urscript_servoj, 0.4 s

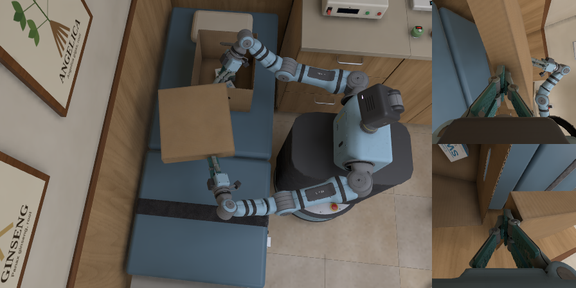R joints 81 11 53 34 -106 -11, 619 -200 890, 45 44 -78, -39 88 27, 0. L joints 70 18 46 78 -93 7, 603 153 873, 32 -89 -32, -22 -40 89, 0. Torso joints 70. Camera 523 546 2211, 5 -33 -94, -99 -10 -2
servoj([1.4206, 0.1940, 0.9273, 0.5927, -1.8568, -0.1948]) # right
rq_move(255) # right
servoj([1.2132, 0.3120, 0.8077, 1.3533, -1.6292, 0.1257]) # left
rq_move(255) # left
set_torso([0.070])

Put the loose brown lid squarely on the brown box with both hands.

servoj([1.4810, 0.3483, 0.8367, 0.6363, -1.8728, -0.2905]) # right
servoj([1.2185, 0.1341, 0.8220, 1.2964, -1.5427, 0.1584]) # left
